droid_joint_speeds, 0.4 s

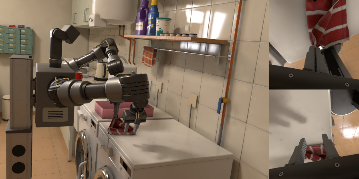R joints 114 56 -109 131 -58 17 80, 410 -233 926, 0 41 -91, -100 0 0, 38. L joints 123 0 -110 113 -57 25 -14, 399 5 939, -5 0 -100, -62 -78 3, 2. Torso joints 635. Base. Camera -46 -1429 1375, 35 92 -18, 94 -34 8

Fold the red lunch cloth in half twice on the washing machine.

[-0.08, -0.20, 0.04, 0.07, 0.06, -0.15, 0.31, 0.65, 0.01, 0.11, -0.01, 0.10, -0.04, -0.05, 0.60, 1.00, 0.001, 0.000, 0.000, 0.000]
